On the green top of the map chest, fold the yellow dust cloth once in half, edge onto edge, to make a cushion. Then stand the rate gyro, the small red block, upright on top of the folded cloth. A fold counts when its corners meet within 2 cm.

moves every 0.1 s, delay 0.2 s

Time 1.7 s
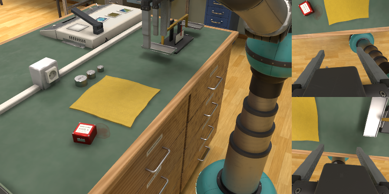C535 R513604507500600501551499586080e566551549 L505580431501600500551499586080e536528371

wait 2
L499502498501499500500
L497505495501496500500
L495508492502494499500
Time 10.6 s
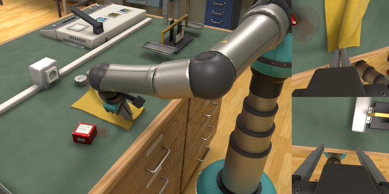C535 R522597516500600501551499586080e576549557 L486642427522587545537450578004e528568367

L500508497
hold
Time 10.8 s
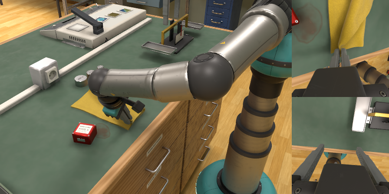C535 R522597516500600501551499586080e576549557 L486645426522587545538450578006e527569367

hold
L499499499500499500507
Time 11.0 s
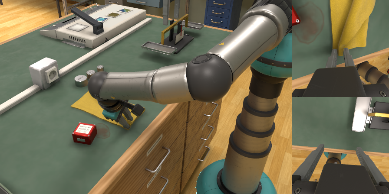C535 R522597516500600501551499586080e576549557 L486647426522587545538450578016e527570367

L496494494
L493488487500500500508
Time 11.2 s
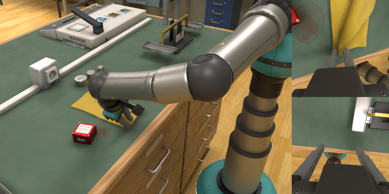C535 R522597516500600501551499586080e576549557 L486646426522587545538450578020e527570367

L491484485
L492482488500501500513
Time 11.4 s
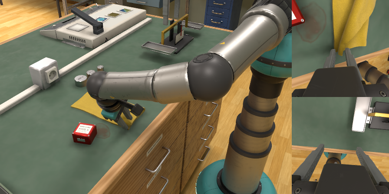C535 R522597516500600501551499586080e576549557 L484645424522587545537450578027e527570367

L496479501499503501500
L499477516497506503500
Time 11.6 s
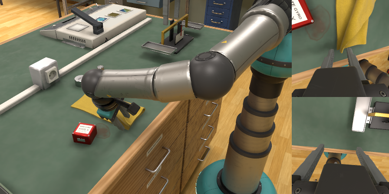C535 R522597516500600501551499586080e576549557 L482641421522587545538450578035e528568367

L498485535494513507500
L494496549492520510500e474519527
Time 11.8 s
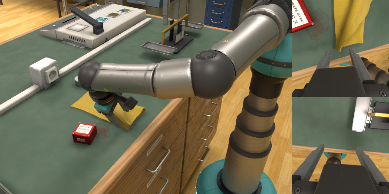C535 R522597516500600501551499586080e576549557 L482636422522587543541451577044e528568367

L491502555491523511500e466519539
L491502556490524511500e467518546
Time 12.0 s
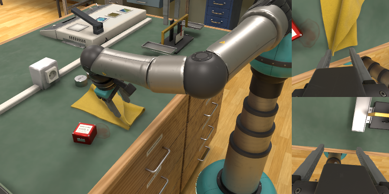C535 R523597516500600501551499586080e576549557 L481634431521591536553458574044e525569369

L491502557490524512500e469516552
L491502556490524512500
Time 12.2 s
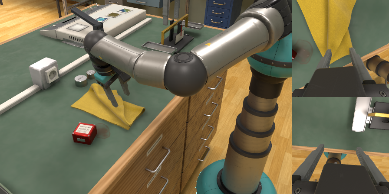C535 R522597516500600501551499586080e576549557 L479634443519595526569469565044e518574377

L490503555490524512500
L491505552491523511500
